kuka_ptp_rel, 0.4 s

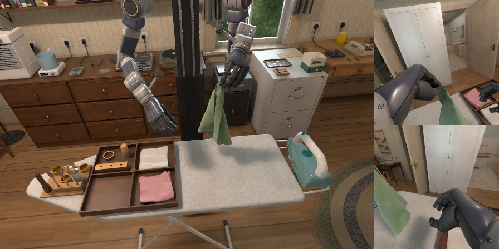R joints -65 -25 53 107 51 -38 11, 430 -102 1078, 11 64 -76, 99 0 14, 28, tips 15 25 124, 21 68 125, 4 68 125, -12 69 122, -28 71 109. L joints -41 -6 37 134 24 -64 14, 429 87 1250, 35 -50 -79, -92 0 -40, 0, tips 14 -41 125, 22 -48 125, 4 -47 125, -13 -47 122, -28 -49 109. Torso joints 834. Base. Camera 1123 -77 1649, -77 3 -64, 8 100 -5

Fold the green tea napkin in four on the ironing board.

R: PTP_REL {A1 -0.24, A2 0.16, A3 0.40, A4 0.19, A5 -0.21, A6 -0.39, A7 0.27}
R: GRIP(27.9)
L: PTP_REL {A1 0.20, A2 0.55, A3 -0.09, A4 0.08, A5 -0.14, A6 -0.60, A7 -0.09}
